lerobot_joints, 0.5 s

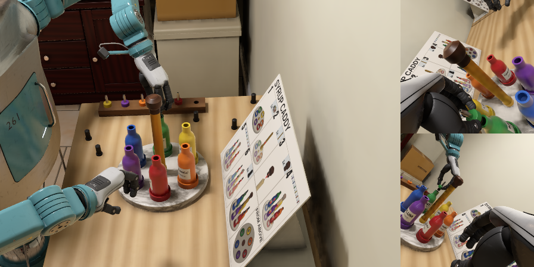R joints 78 71 -85 124 106 -25 -32, 422 -148 193, 16 38 -91, 38 83 41, 30, tips 15 24 124, 24 69 125, 6 69 125. L joints 105 71 -107 140 59 -53 43, 394 203 182, 3 2 -100, -82 58 -2, 16, tips 17 -34 123, 24 -65 125, 6 -64 125. Torso joints 325. Base. Camera 789 -874 1026, -20 74 -64, 97 23 -4
{"right_j1.pos": 78.1, "right_j2.pos": 71.3, "right_j3.pos": -85.0, "right_j4.pos": 123.9, "right_j5.pos": 106.4, "right_j6.pos": -25.4, "right_j7.pos": -31.6, "right_grip.pos": 31, "right_thumb_x.pos": 15.2, "right_thumb_y.pos": 24.0, "right_thumb_z.pos": 124.2, "right_index_x.pos": 23.7, "right_index_y.pos": 69.1, "right_index_z.pos": 125.1, "right_middle_x.pos": 6.0, "right_middle_y.pos": 69.1, "right_middle_z.pos": 125.2, "left_j1.pos": 105.1, "left_j2.pos": 71.4, "left_j3.pos": -106.7, "left_j4.pos": 139.5, "left_j5.pos": 59.0, "left_j6.pos": -52.8, "left_j7.pos": 42.7, "left_grip.pos": 17, "left_thumb_x.pos": 16.9, "left_thumb_y.pos": -33.8, "left_thumb_z.pos": 123.5, "left_index_x.pos": 23.8, "left_index_y.pos": -65.2, "left_index_z.pos": 124.9, "left_middle_x.pos": 6.4, "left_middle_y.pos": -64.5, "left_middle_z.pos": 124.6, "t1.pos": 325.3, "forward.pos": 0.0, "left.pos": 0.0, "turn_left.pos": 0.0}

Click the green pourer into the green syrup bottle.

{"right_j1.pos": 78.1, "right_j2.pos": 71.3, "right_j3.pos": -85.0, "right_j4.pos": 123.9, "right_j5.pos": 106.4, "right_j6.pos": -25.4, "right_j7.pos": -31.7, "right_grip.pos": 31, "right_thumb_x.pos": 15.4, "right_thumb_y.pos": 24.0, "right_thumb_z.pos": 124.1, "right_index_x.pos": 23.7, "right_index_y.pos": 68.6, "right_index_z.pos": 125.3, "right_middle_x.pos": 6.0, "right_middle_y.pos": 68.5, "right_middle_z.pos": 125.3, "left_j1.pos": 103.4, "left_j2.pos": 71.1, "left_j3.pos": -107.3, "left_j4.pos": 139.4, "left_j5.pos": 56.6, "left_j6.pos": -52.2, "left_j7.pos": 43.6, "left_grip.pos": 2, "left_thumb_x.pos": 18.1, "left_thumb_y.pos": -48.0, "left_thumb_z.pos": 118.9, "left_index_x.pos": 22.3, "left_index_y.pos": -57.7, "left_index_z.pos": 122.8, "left_middle_x.pos": 6.2, "left_middle_y.pos": -56.9, "left_middle_z.pos": 121.6, "t1.pos": 325.3, "forward.pos": 0.1, "left.pos": 0.0, "turn_left.pos": 0.0}
